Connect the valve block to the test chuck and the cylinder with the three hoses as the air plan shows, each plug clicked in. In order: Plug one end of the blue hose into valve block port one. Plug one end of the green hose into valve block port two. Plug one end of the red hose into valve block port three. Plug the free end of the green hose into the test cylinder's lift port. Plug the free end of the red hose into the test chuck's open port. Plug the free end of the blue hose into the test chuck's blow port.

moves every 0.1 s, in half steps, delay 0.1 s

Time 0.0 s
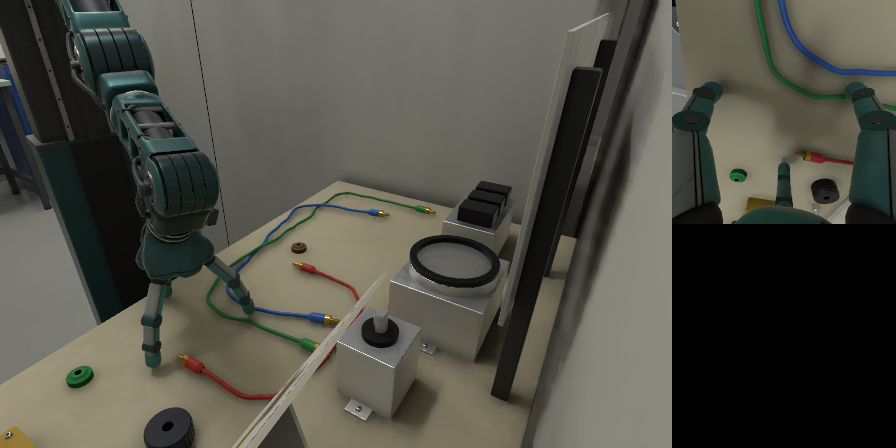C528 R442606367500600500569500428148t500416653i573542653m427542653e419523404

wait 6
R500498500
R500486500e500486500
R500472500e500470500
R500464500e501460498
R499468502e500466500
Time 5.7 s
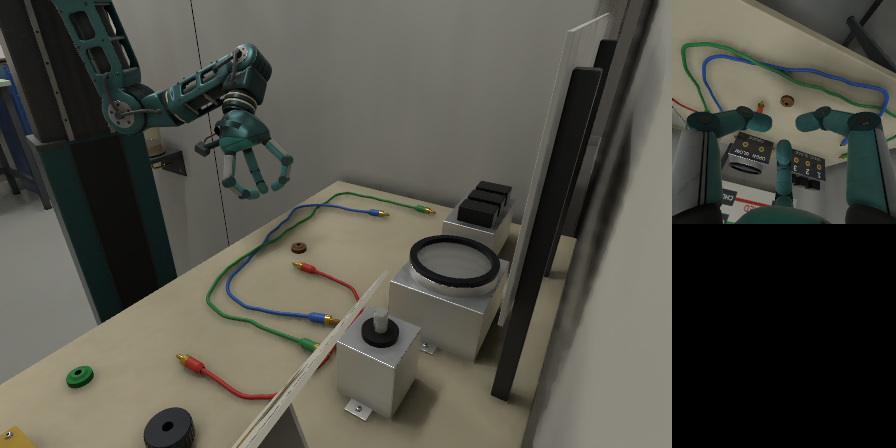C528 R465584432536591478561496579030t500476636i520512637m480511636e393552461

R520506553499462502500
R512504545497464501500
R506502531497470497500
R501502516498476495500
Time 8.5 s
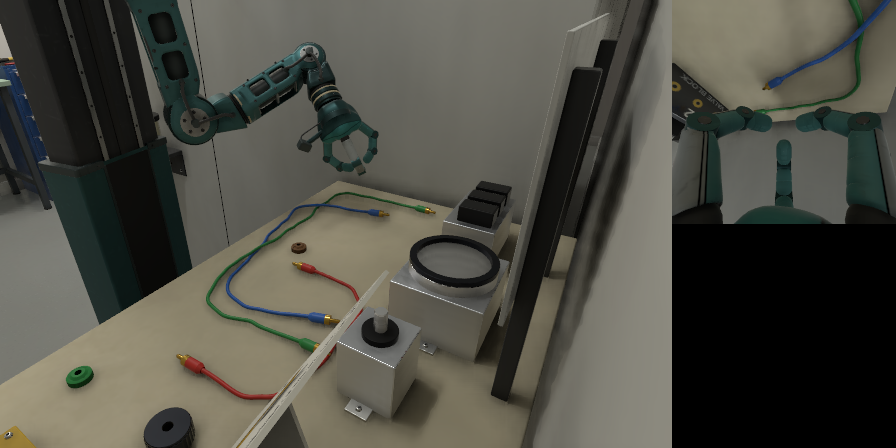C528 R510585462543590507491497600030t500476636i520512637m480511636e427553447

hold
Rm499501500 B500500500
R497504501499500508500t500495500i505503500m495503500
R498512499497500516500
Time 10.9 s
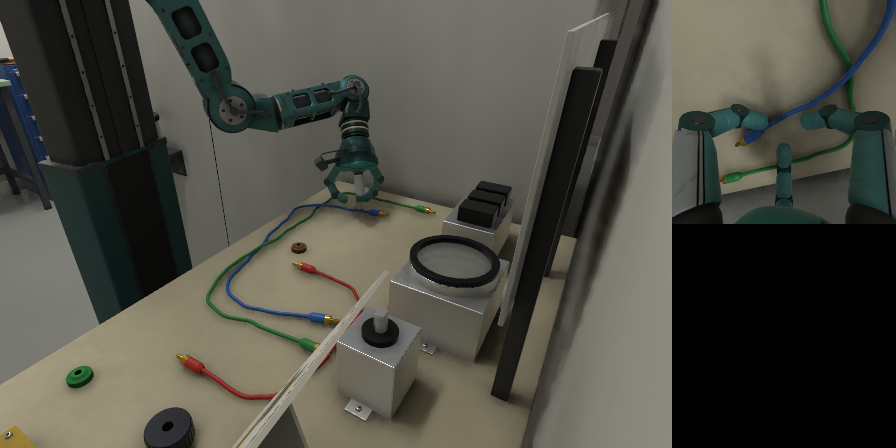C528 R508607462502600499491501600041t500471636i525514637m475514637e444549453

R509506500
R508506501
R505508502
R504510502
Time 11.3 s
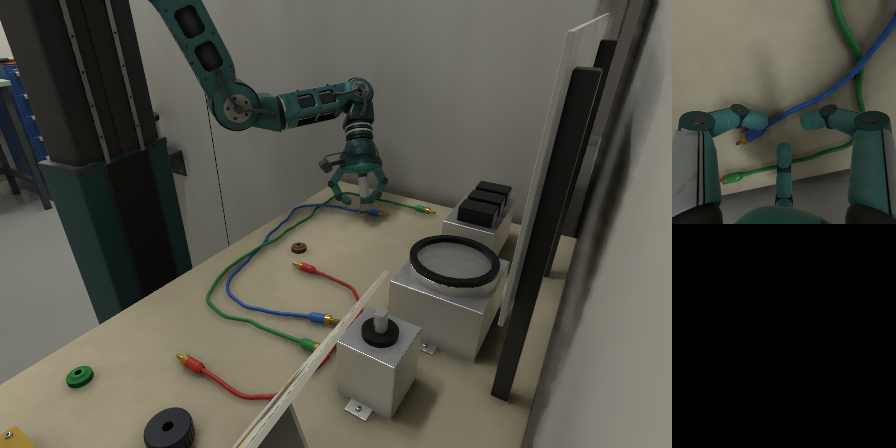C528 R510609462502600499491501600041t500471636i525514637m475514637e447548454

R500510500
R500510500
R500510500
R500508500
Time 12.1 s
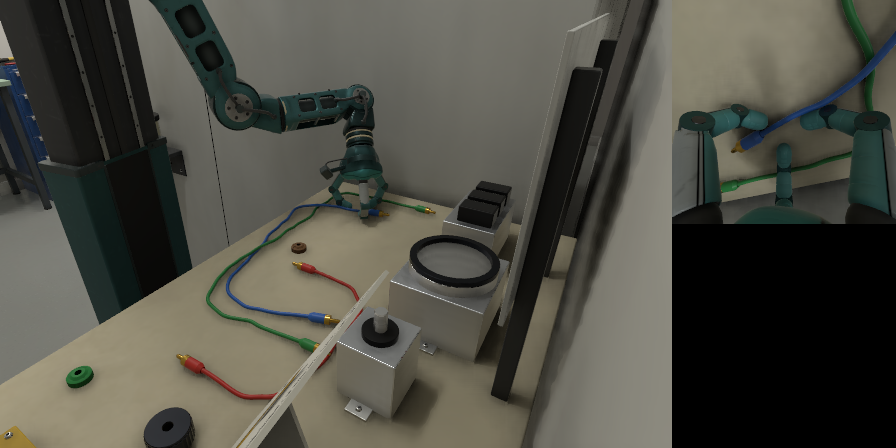C528 R510612462502600499491501600040t500471636i525514636m476514636e447548454

R500510500
R500514500
R502500501
Ri501500502m499501501
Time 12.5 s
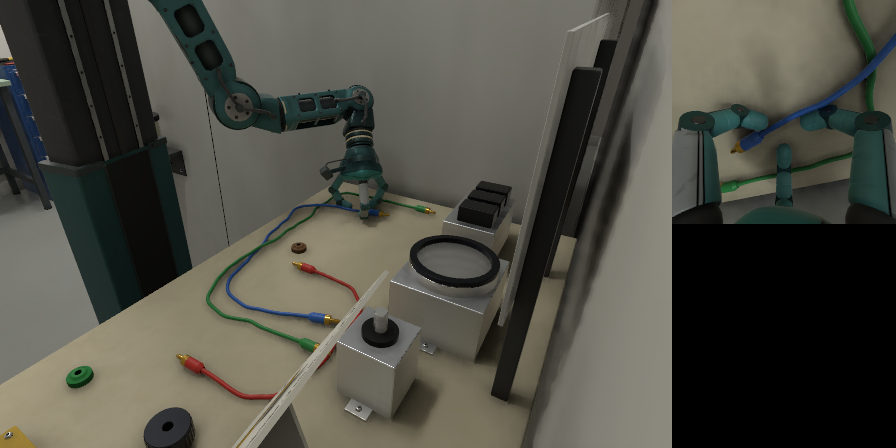C528 R510612462502600500491501600040t500471636i524514636m475514636e447548454

hold
hold
R498502499
hold
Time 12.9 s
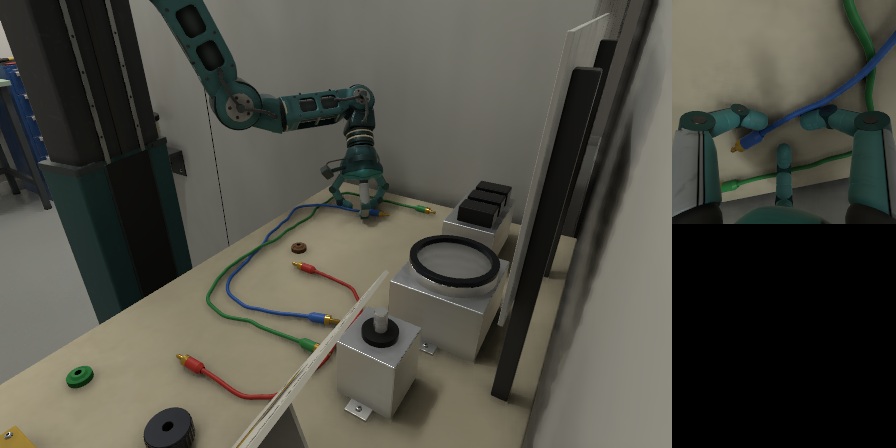C528 R510612462502600499491501600041t500471636i525514636m475515636e447548454

Rt500505500i497498501m504498500
Ri496498501
R499502497t500504500m504498500
Rt500503500i496498500m504498500
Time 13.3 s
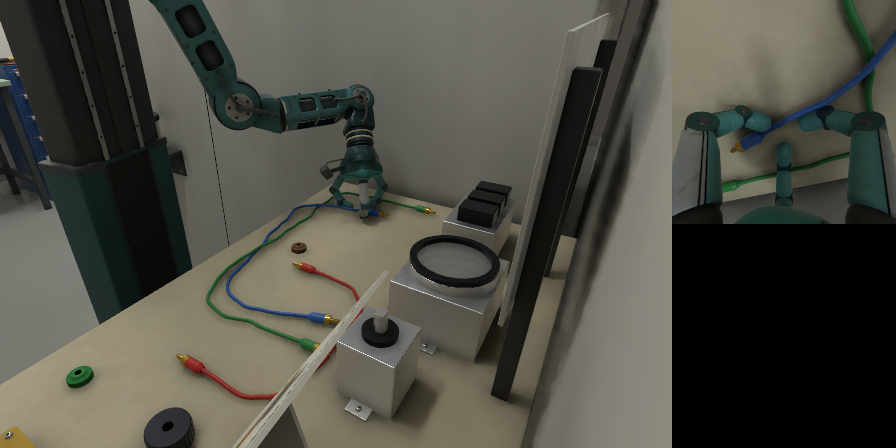C528 R510612462502600499491501600033t500476636i521512636m478513636e447548454

Ri496498500m504498500
Rt500503500i496498500m504498500
R500504500t500503500i496498501m504498500
Rt500504500i496498501m504498500
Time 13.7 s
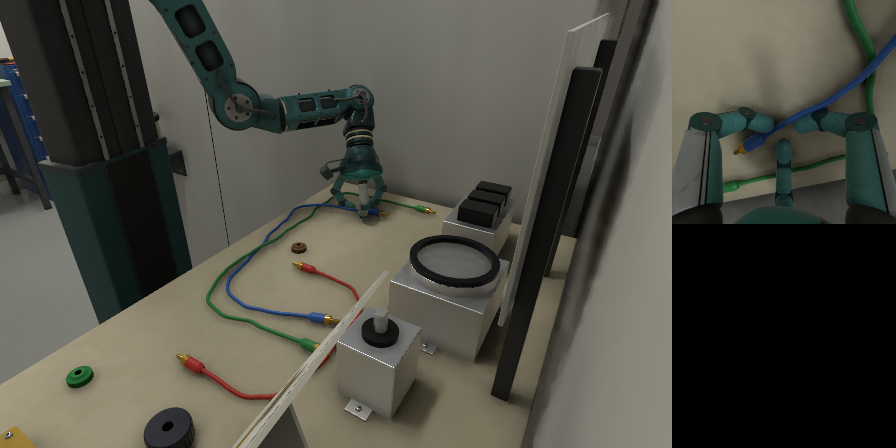C528 R510612462502600499491501600025t500479636i517510636m482510636e447548454

Rm504498500
Rt500504500i496498500m504498500
R503504499t500504500i496498500m504498500
Rt500504500m504498500
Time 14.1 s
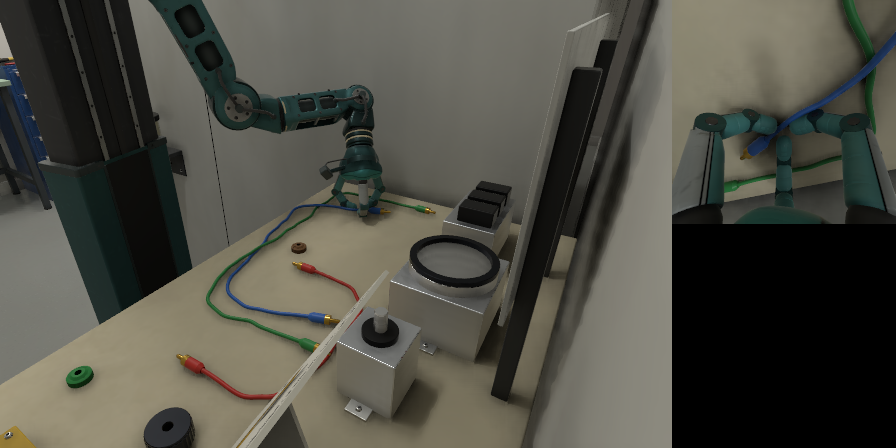C528 R510612462502600499491501600014t500484636i513508636m487507636e447548454

Rt500504501i496498501m504498501
Rt500504500m504498500
Rt500504500i496498500m504498500
Rt500505500i495497500m505497500
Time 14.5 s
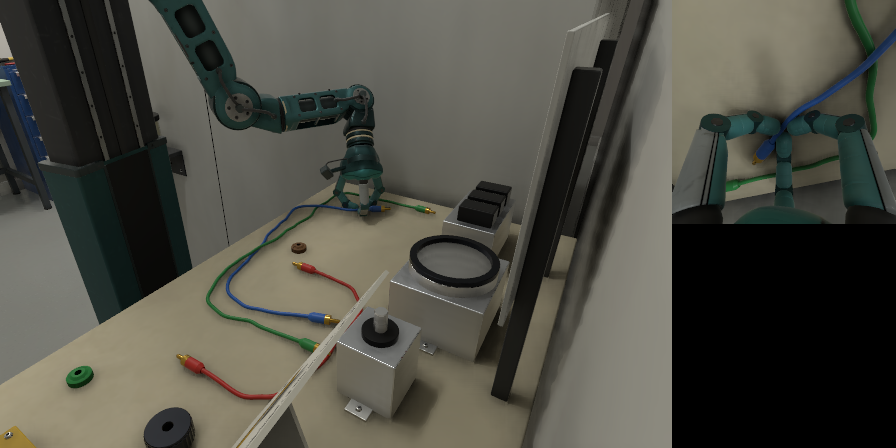C528 R510612462502600499491501600009t500487637i511507637m490506637e447548454

Rt500500499i499500500
Rt500506496i493496495m507496494
Rt500512491i485491488m515492487
Rt500517487i479488481m520489480
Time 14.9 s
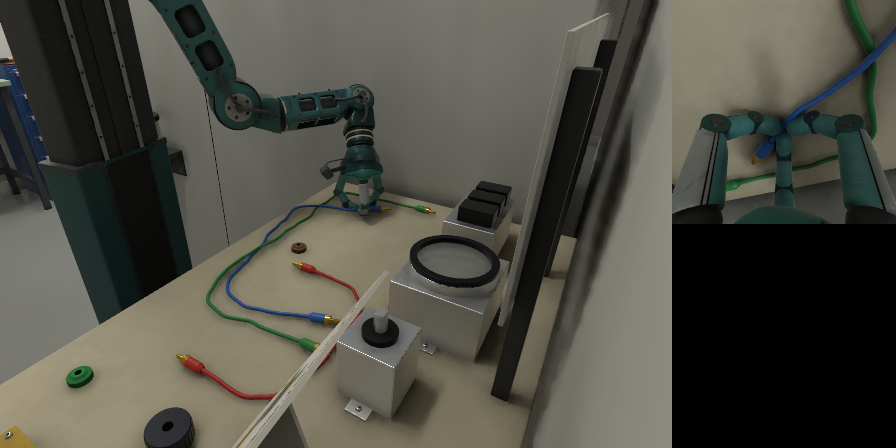C528 R510612462502600499491501600006t500488636i510506636m492504636e447548454

Rm519489482
Rt500516489i481489483
Rt500515489
hold
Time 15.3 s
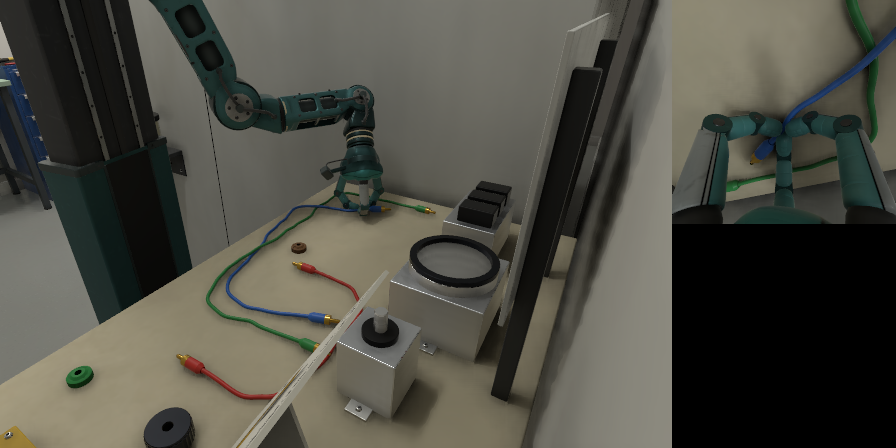C528 R510612462502600499491501600004t500489636i509505636m493504636e447548454

hold
R498498499
R500490500
R505474498503506499500
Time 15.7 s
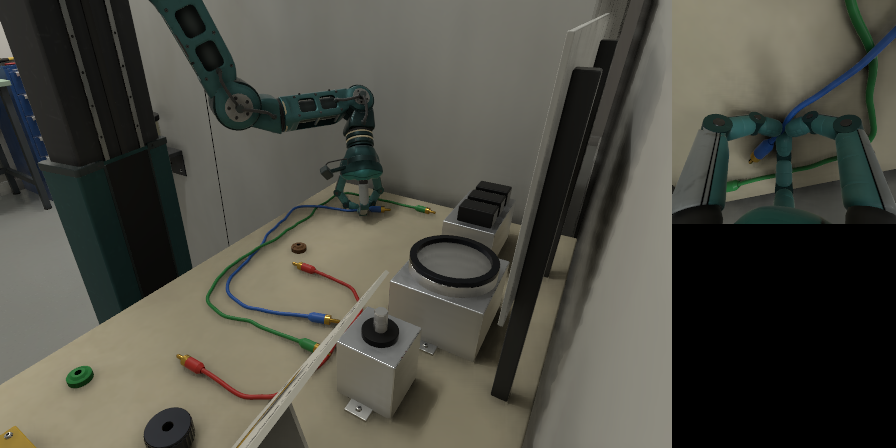C528 R510611462502600499491501600004t500488636i509505636m493504636e447548454

R512460497507512499500
R526458492512520497500
R539462487515526496500
R549472485518528495500
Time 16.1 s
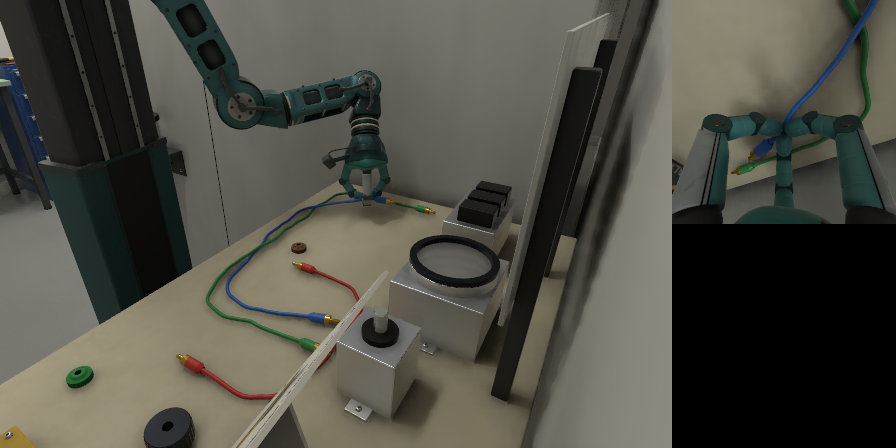C528 R515603460504600507505493600004t500489636i509505636m493504636e451547453

R553484485518530495500
R556492484517530492500
R559496481515530491500
R560500479516530490500
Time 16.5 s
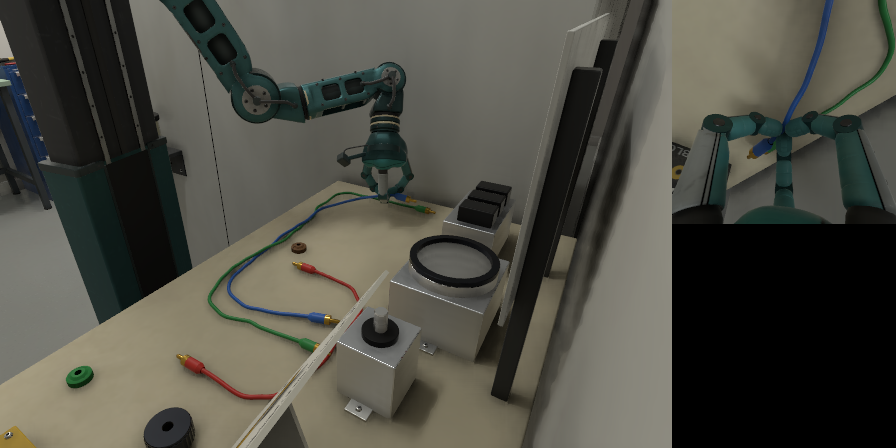C528 R528601457512598518526480594004t500489636i509505636m493504636e460543451

R563504478516528490500
R558510478513524491500
R551512479510520492500
R536510483505512494500
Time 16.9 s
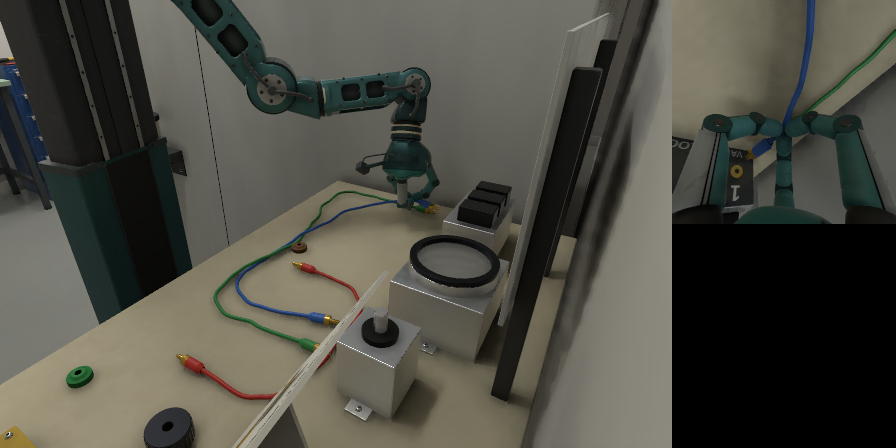C528 R539602453521595524540469587004t500489636i509505636m493504636e467539448

R526506487502506496500
R514504493
R506502496500500500500
hold
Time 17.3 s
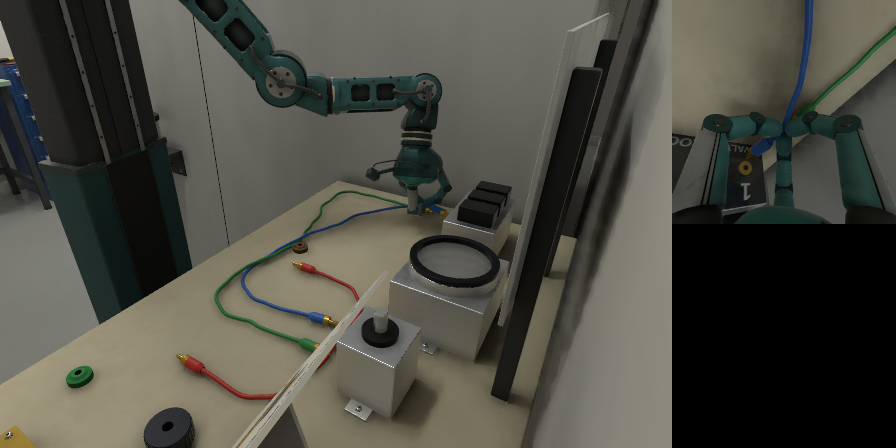C528 R544604451524594525543467584004t500489636i509505636m493504636e472535446

R501500498
hold
hold
hold
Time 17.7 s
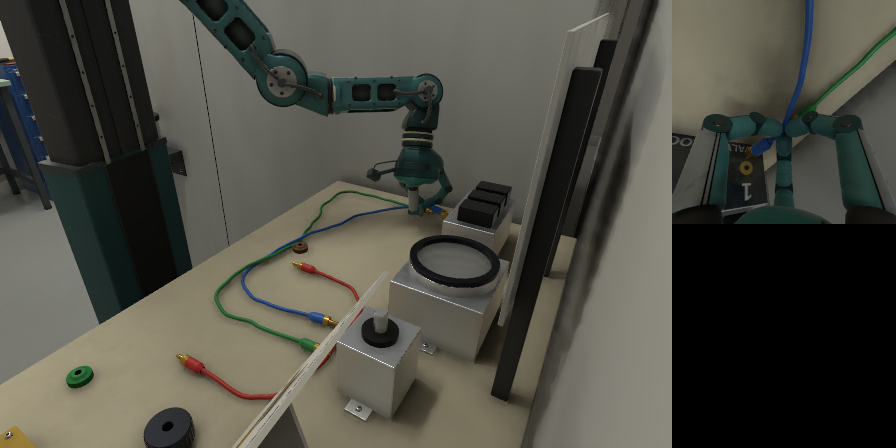C528 R544604451524594525542467584004t500489636i509505636m493504636e472535446

R501496498500496500500
R502494495498492499500
R505494494498490499500
R503496493498488499500
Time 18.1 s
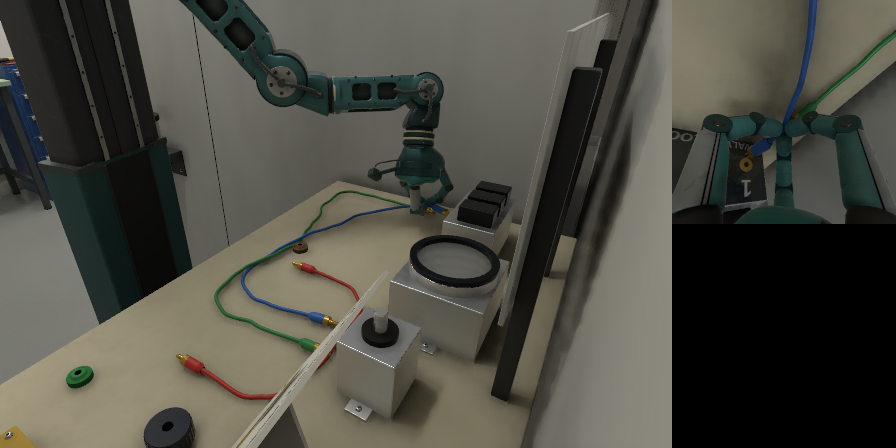C528 R545603450523594525538467586004t500489636i509505636m493504636e472535446

R504496491499488497500
R504496491499486497500
R505498494498488499500
R506500496498490499500
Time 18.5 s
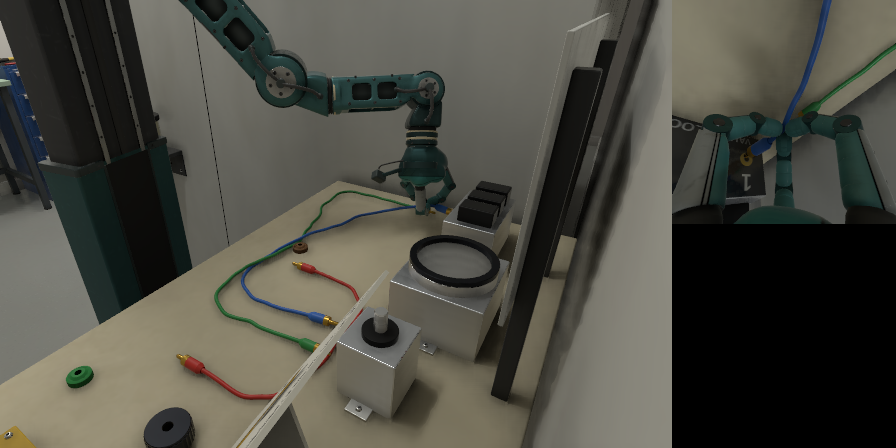C528 R545602448522594526530468590004t500489636i509505636m493504636e472535445

R506502496
R507504499
R511504501
R511504501
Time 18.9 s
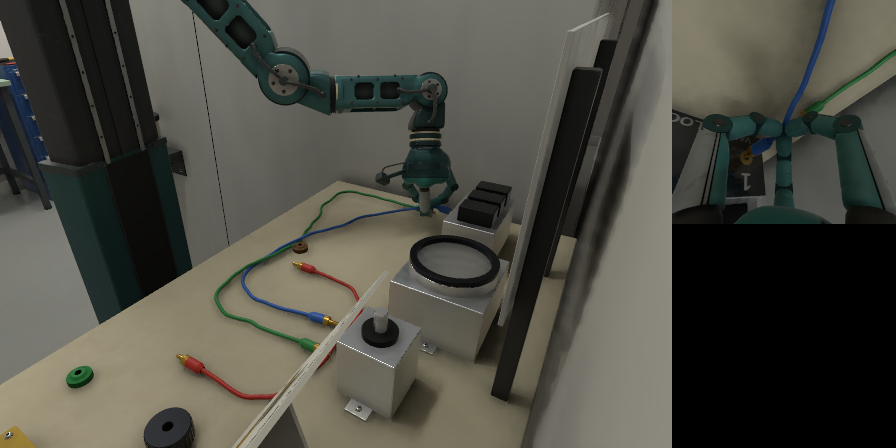C528 R547603448522594526527468591004t500489636i509505636m493504636e474533445

R509504500
R509504500
R511500496
R510498492
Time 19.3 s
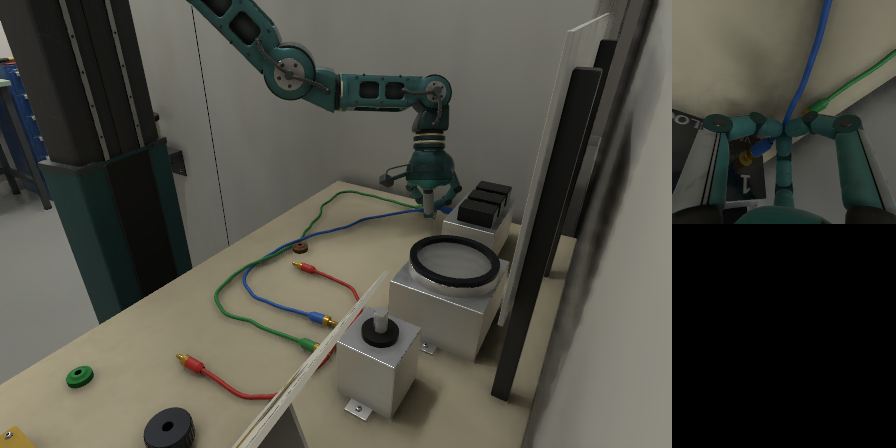C528 R549604448521594526527468591004t500489636i509505636m493504636e477531445

R509496489
R512496488
R512496488
hold
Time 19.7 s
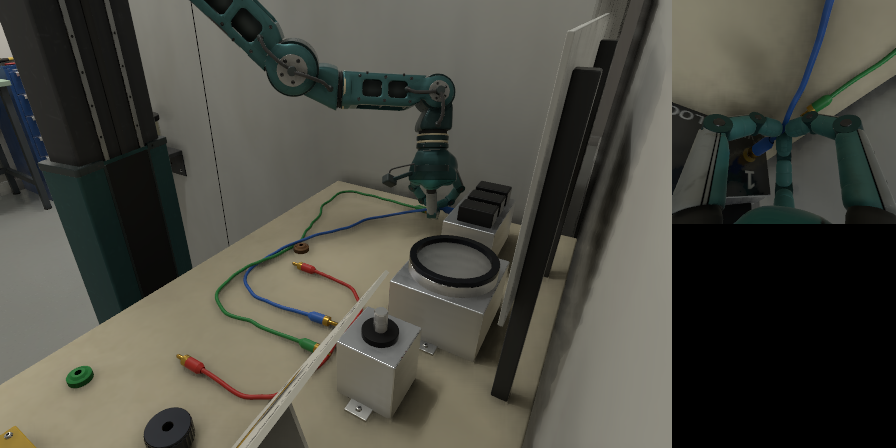C528 R550603447521594526527468591004t500489636i509505636m493504636e478530445

hold
R502500501
hold
hold
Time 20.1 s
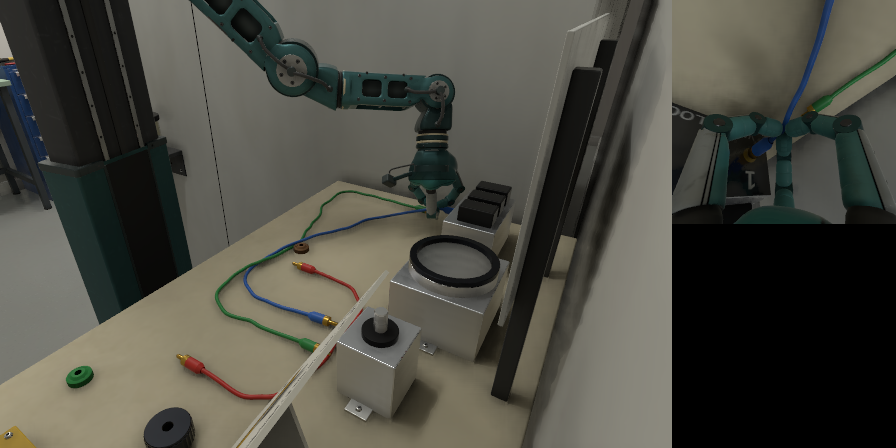C528 R550603447522594526527468591004t500489636i509505636m493504636e477531445

hold
hold
hold
R510498493
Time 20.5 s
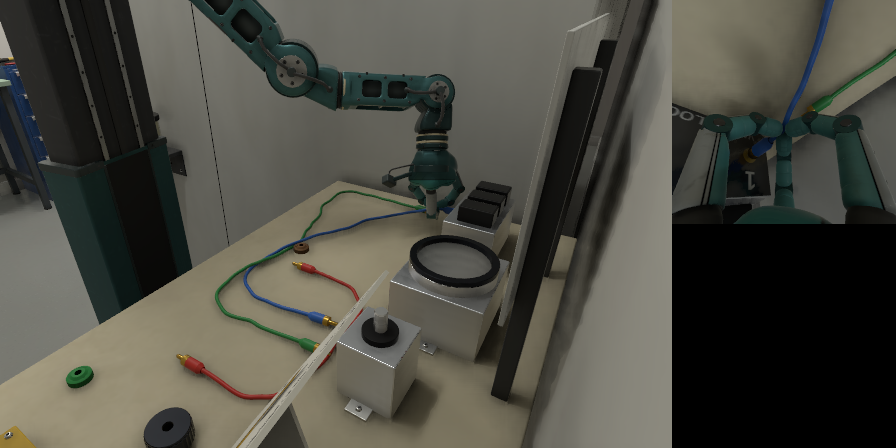C528 R550603447522594526527468591004t500489636i509505636m493504636e478531445

R515496491
R518496489
R522498486
R525496483499500497500
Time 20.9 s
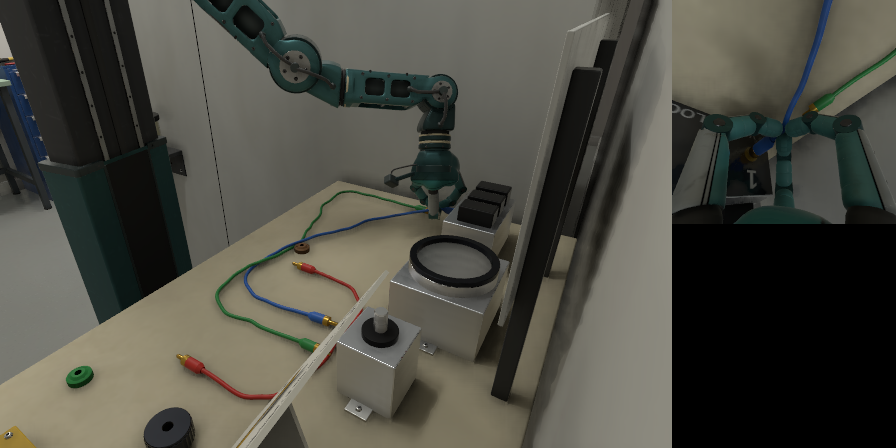C528 R551604446521594527527468591003t500489636i509505636m493504636e480528444

R528496482
R529496480
R528496482
R528494482
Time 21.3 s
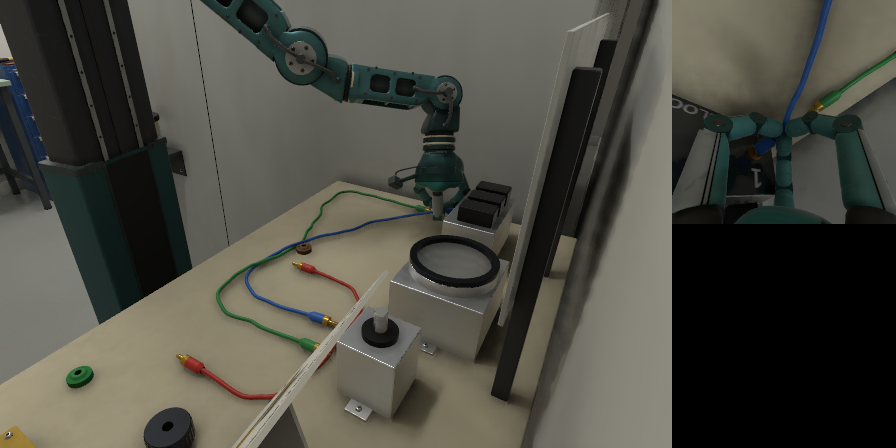C528 R552604445520594526527469591003t500489636i509505636m493504636e483525444

R528492482
hold
hold
R519494487
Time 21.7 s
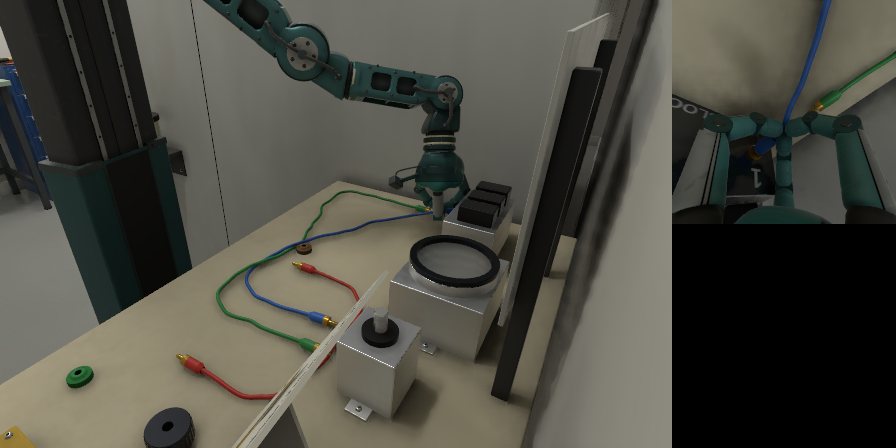C528 R552604445520594526527469591003t500489636i509505636m493504636e484524444

R510494493
R503494499
R497496501
R495496502
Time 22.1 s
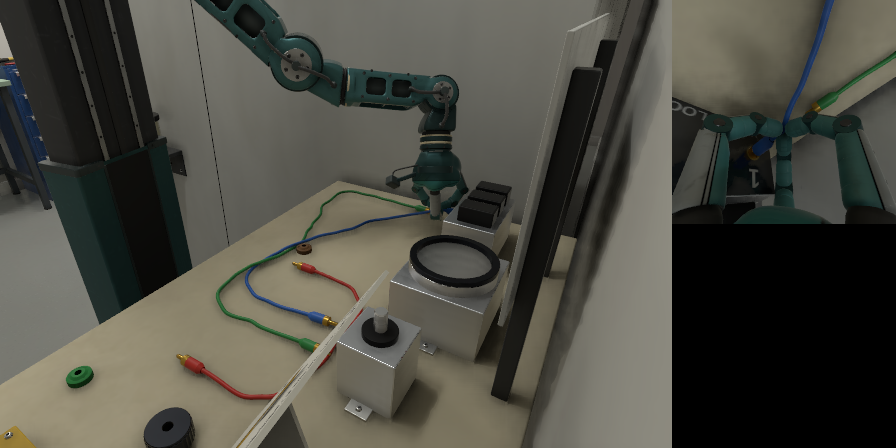C528 R551604446522594526527469591003t500489636i509505636m493504636e479529444

R493496501
R495498502
R497498503
hold
hold
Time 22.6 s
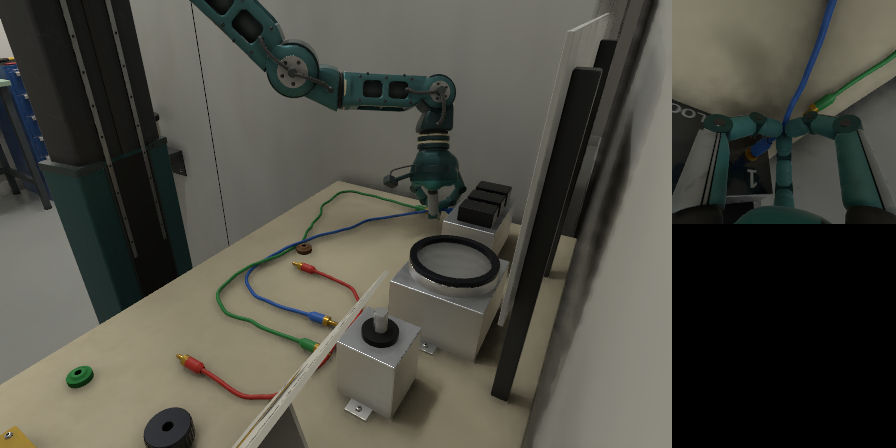C528 R550603446522594526527468591003t500489636i509505636m493504636e478531445

R497498501
R499496502501500503500t500509493i487493489m513493488
R499494502t500499498i498499497m500500496
R497492501t500498500i502501500m497502500
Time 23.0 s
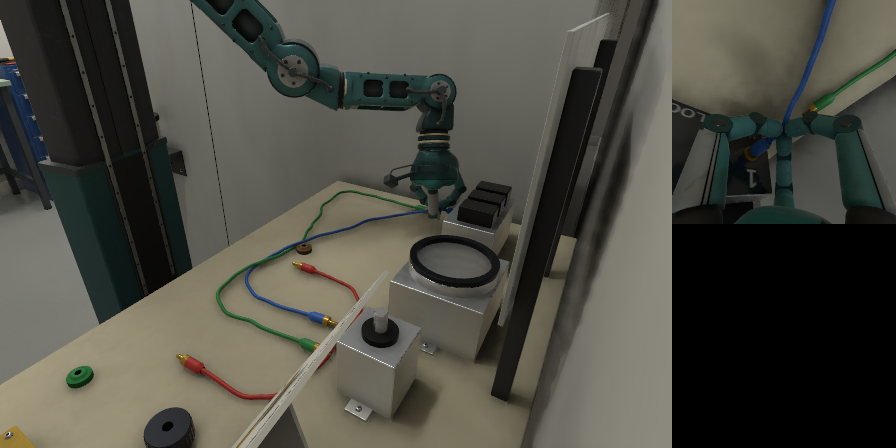C528 R551603446521594527527468591004t500488636i509505636m493504636e479530445

R496484500t500493501i508505501m491505500
R495476502t500497501i506504502m493504502
R493474506497492501500t500493500i508504501m492505501
R491476511495482502500t500493500i507504501m493504501
